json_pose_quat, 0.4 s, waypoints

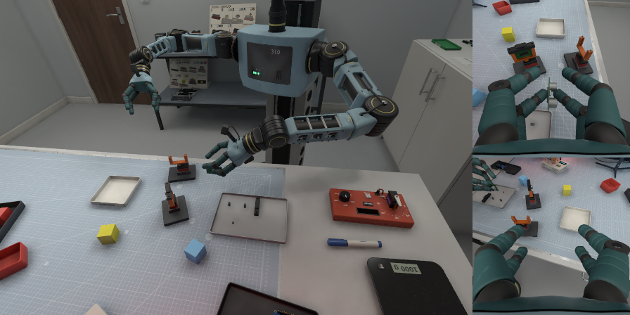R 524 -295 219, 61 54 -57, 66 -75 0, 75, tips 19 -46 131, 19 46 131, -19 46 131, -19 -46 131. L 574 62 138, 41 -74 -54, -87 -49 0, 29, tips 19 22 131, 19 -23 131, -19 -12 130, -19 11 130. Base. Camera 978 471 616, -62 -48 -63, -57 82 -6
{"right": {"position": [0.524, -0.295, 0.219], "rotation": [0.164, -0.828, -0.316, -0.434], "gripper": 0.075, "thumb": [0.019, -0.046, 0.131], "index": [0.019, 0.046, 0.131], "middle": [-0.019, 0.046, 0.131], "ring": [-0.019, -0.046, 0.131]}, "left": {"position": [0.574, 0.062, 0.138], "rotation": [0.243, 0.756, -0.443, 0.416], "gripper": 0.029, "thumb": [0.019, 0.022, 0.131], "index": [0.019, -0.023, 0.131], "middle": [-0.019, -0.012, 0.130], "ring": [-0.019, 0.011, 0.130]}, "base": [0.000, 0.000, 0.000]}

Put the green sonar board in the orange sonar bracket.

{"right": {"thumb": [0.019, -0.047, 0.131], "index": [0.019, 0.045, 0.131]}, "left": {"position": [0.566, -0.056, 0.155], "rotation": [0.214, 0.782, -0.390, 0.437], "middle": [-0.019, 0.003, 0.123], "ring": [-0.019, -0.003, 0.123]}}
